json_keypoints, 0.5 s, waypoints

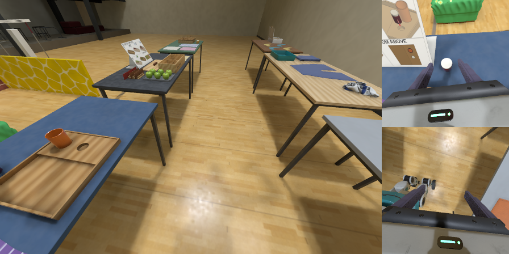R 286 -390 360, 0 0 -100, 0 -100 0, 128. L 374 835 108, -1 67 -74, 100 2 0, 80. Base. Camera 154 6 513, 75 5 -66, 7 -100 0
{"right": {"points": [285.7, -390.5, 480.5, 285.7, -316.4, 360.5, 285.7, -464.4, 360.4]}, "left": {"points": [375.2, 754.1, 196.9, 423.6, 835.8, 108.1, 323.4, 833.7, 108.1]}, "base": [0.0, 0.0, 0.000]}

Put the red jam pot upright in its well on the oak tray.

{"right": {"points": [285.6, -390.5, 480.5, 285.6, -316.5, 360.5, 285.6, -464.5, 360.5]}, "left": {"points": [374.5, 773.6, 157.7, 423.1, 855.4, 69.0, 322.8, 853.6, 69.1]}, "base": [0.1, 0.0, 0.000]}
